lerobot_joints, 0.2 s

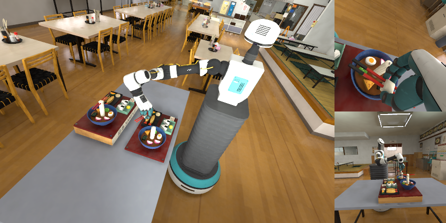R joints 21 67 89 102 -96 -66, 410 -468 968, -1 1 -100, 29 96 0, 19, tips 15 28 124, 24 62 125, 6 62 125, -10 42 56, -22 42 51. Torso joints 339. Base. Camera 1055 -205 1602, -75 -16 -64, -34 92 17
{"j1.pos": 21.5, "j2.pos": 66.6, "j3.pos": 89.0, "j4.pos": 101.9, "j5.pos": -96.2, "j6.pos": -65.9, "grip.pos": 20, "thumb_x.pos": 14.7, "thumb_y.pos": 27.8, "thumb_z.pos": 124.0, "index_x.pos": 24.0, "index_y.pos": 62.0, "index_z.pos": 124.8, "middle_x.pos": 5.9, "middle_y.pos": 61.7, "middle_z.pos": 125.2, "ring_x.pos": -10.0, "ring_y.pos": 42.4, "ring_z.pos": 55.9, "little_x.pos": -21.8, "little_y.pos": 41.6, "little_z.pos": 50.7, "t1.pos": 339.1, "forward.pos": 0.0, "left.pos": 0.0, "turn_left.pos": 0.0}

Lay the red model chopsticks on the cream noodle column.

{"j1.pos": 20.9, "j2.pos": 67.3, "j3.pos": 89.1, "j4.pos": 102.6, "j5.pos": -95.5, "j6.pos": -66.2, "grip.pos": 4, "thumb_x.pos": 16.7, "thumb_y.pos": 44.4, "thumb_z.pos": 119.4, "index_x.pos": 22.8, "index_y.pos": 54.3, "index_z.pos": 122.3, "middle_x.pos": 5.5, "middle_y.pos": 54.2, "middle_z.pos": 122.6, "ring_x.pos": -10.5, "ring_y.pos": 42.0, "ring_z.pos": 56.5, "little_x.pos": -21.4, "little_y.pos": 41.6, "little_z.pos": 50.7, "t1.pos": 339.1, "forward.pos": 16.8, "left.pos": 4.4, "turn_left.pos": 3.7}
